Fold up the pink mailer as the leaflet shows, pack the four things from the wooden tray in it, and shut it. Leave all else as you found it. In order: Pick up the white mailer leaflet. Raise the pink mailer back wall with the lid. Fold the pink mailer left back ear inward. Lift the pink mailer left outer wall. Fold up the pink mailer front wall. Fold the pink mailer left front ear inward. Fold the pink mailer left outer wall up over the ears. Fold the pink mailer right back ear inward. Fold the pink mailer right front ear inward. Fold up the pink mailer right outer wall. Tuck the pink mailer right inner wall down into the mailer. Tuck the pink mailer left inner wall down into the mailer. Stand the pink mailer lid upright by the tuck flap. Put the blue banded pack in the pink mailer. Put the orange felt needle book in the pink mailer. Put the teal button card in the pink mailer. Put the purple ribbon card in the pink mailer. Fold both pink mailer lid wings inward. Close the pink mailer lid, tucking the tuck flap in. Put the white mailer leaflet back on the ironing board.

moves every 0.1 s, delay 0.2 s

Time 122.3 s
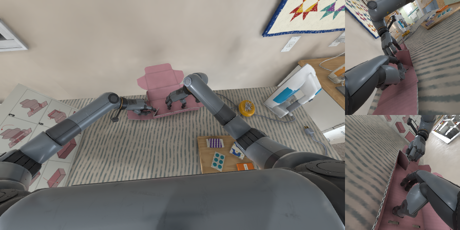C559 R511660358500600500400500499061t517508623i527589624m506583624r484584621e576611285 L461661349522597507408524470000t536423594i530389620m506460565r487463559e397594263 E495559

L488462517498503506500
Rt500509500 L491449505498500504500
Rt500510500 L491445495e479472492
Rt500511499i499493500 L490447489499499500500e478471487
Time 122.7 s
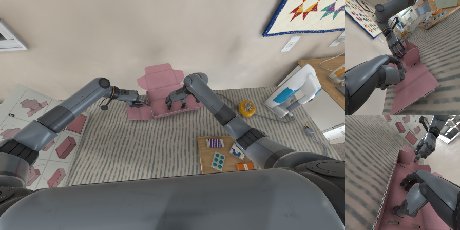C559 R511660358500600500400500498060t517509624i527589625m506583624r484584621e576611285 L454647355515599504405516475000t536423594i529390620m506460565r487463559e393586268 E495559

Ri499492500m500498500 L487451482499498499500
L488459478499497498500
Rm500499500 L493477486
Rt500508500i500494500 L498495498
